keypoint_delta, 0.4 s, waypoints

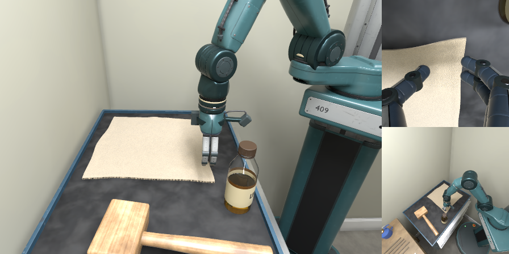R 56 363 501, 0 100 0, 0 0 -100, 35, tips 0 -25 122, 10 24 123, -10 24 123. Camera 1316, 2 50 87, 100 -4 0

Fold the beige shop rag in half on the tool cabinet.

R498546500498500503498500494t500500500i500501500m500501500
